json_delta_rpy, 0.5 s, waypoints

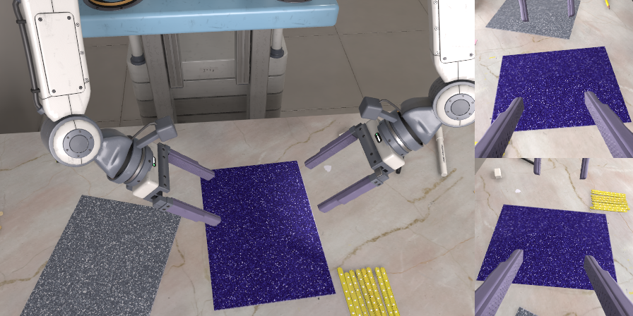R 720 -15 888, -4 70 -71, 100 6 0, 80. L 711 172 888, 4 -71 -71, -100 -5 0, 80. Camera 1120 -5 1475, -63 6 -78, 9 100 0

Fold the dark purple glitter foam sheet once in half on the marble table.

{"right": {"position": {"x": -18.6, "y": 26.6, "z": -54.5}}, "left": {"position": {"x": -16.2, "y": -30.3, "z": -54.5}}}
